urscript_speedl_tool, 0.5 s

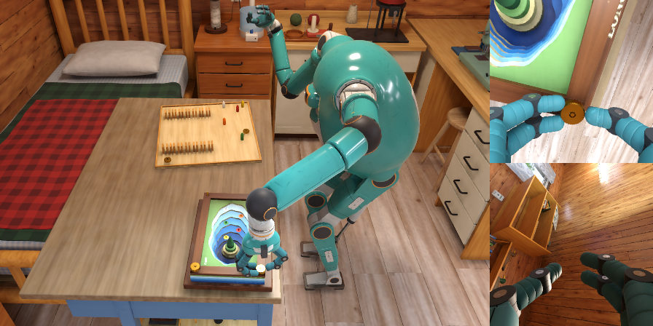R 45 577 1741, -42 -56 -72, 87 -47 -15, 20, tips 0 -20 145, 12 18 147, -12 18 147. L 42 861 645, 1 100 0, 99 -1 17, 20, tips 0 22 129, 12 -15 131, -12 -14 131. Base. Camera 1765, 0 62 78, 100 0 0

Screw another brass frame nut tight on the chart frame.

speedl(in_tool([0.000, 0.000, 0.000, 0.00, 0.00, 0.00]), a=5) # right
rq_move(213) # right
set_thumb([0.000, 0.000, 0.000]) # right
set_index([0.000, 0.000, 0.000]) # right
set_middle([0.000, 0.000, 0.000]) # right
speedl(in_tool([0.001, 0.000, 0.001, 0.00, 0.00, 0.48]), a=5) # left
rq_move(254) # left
set_thumb([0.000, -0.024, -0.010]) # left
set_index([0.000, 0.011, -0.009]) # left
set_middle([0.000, 0.011, -0.010]) # left
set_base([0.000, 0.000, 0.000])
